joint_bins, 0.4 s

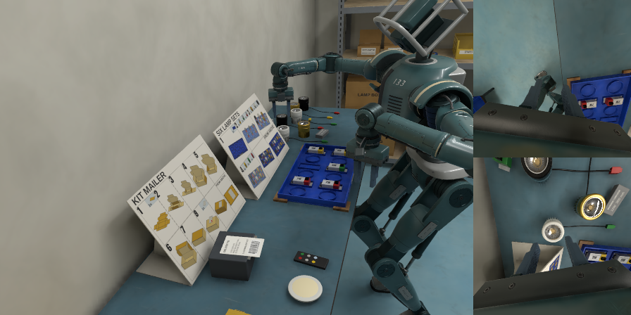R joints 84 59 -78 94 -92 97 -52, 482 -335 938, 0 1 -100, -100 6 0, 51. L joints 75 85 -62 132 -82 101 92, 310 335 973, 0 0 -100, 70 -71 0, 39. Torso joints 350. Base. Camera 649 1305 1605, 3 -88 -47, -100 1 -10

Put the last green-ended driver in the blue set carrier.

123 139 128 78 122 121 122 117 127 128 127 128 126 126 128 90 131 128 128 128
